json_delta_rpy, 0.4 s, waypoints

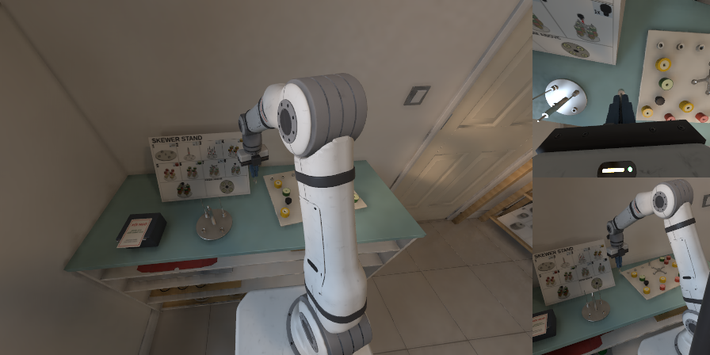R 555 143 173, 1 0 -100, 30 -95 1, 3. Base. Camera 5 143 671, 72 -6 -69, -9 -100 0

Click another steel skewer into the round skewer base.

{"arm": {"position": {"x": -85.9, "y": 126.3, "z": 17.9}, "rotation": {"roll": 0.5, "pitch": 0.4, "yaw": 18.0}, "grip": 0.00}, "base": {"forward": -0.1, "left": 0.0, "turn_left": 0.0}}
